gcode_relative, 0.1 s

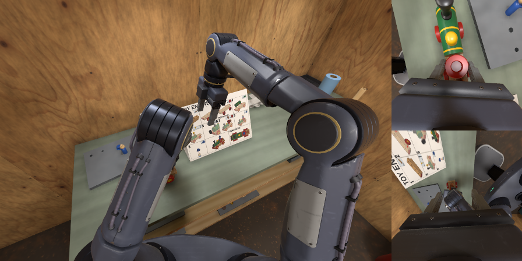R 497 11 389, -8 15 -99, -87 -49 0, 72. L 442 207 96, -11 47 -88, 97 24 1, 55. Base. Camera 53 7 770, 69 6 -72, 9 -100 0

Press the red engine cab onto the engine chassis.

T2 G91 G1 X-0.1 Y0.0 Z1.5 A0.0 B0.0 C0.0 S45.3
